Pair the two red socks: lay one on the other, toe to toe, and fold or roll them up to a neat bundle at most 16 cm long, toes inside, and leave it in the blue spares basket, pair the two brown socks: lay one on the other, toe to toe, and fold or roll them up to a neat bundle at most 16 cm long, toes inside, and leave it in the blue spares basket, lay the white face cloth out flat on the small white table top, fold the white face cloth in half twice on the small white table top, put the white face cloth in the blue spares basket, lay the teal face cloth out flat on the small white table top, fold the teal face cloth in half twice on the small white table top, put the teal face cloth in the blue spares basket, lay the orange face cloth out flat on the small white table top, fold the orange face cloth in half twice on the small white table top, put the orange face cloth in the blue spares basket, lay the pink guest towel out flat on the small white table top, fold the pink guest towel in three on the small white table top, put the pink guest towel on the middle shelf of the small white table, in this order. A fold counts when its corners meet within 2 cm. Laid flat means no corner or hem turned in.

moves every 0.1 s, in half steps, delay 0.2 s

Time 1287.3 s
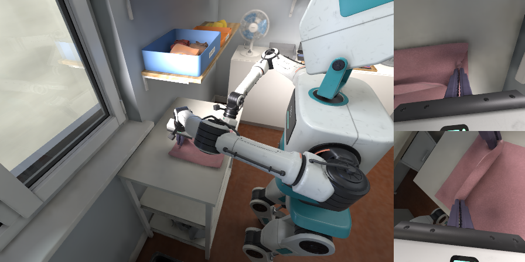C541 R521682426470585457477537590003e594599503 L472685437490594533406480528005e508593352

R502498496500468516500
R502500498500470516500
R502500496500476514500
R502500496501482512500
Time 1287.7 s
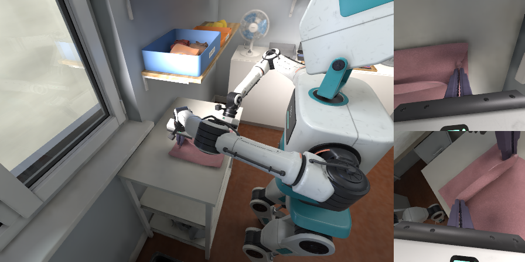C541 R521682425471582451452532582003e596600504 L472685437490594533406480528005e508593352

hold
hold
R500500500500498500500
hold
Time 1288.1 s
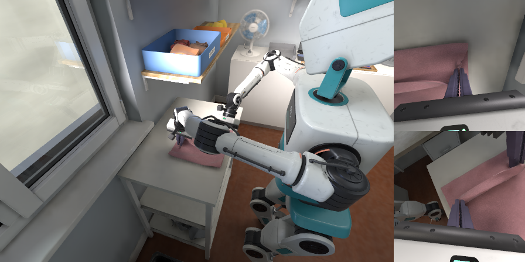C541 R522682424470580448442528576003e597602504 L472685437490594533406480528005e508593352

hold
R497484492502502500500 L500490496500508504500
R494468483506504501500 L501478490499516506500
R493456475510504501500 L498470484497524508500
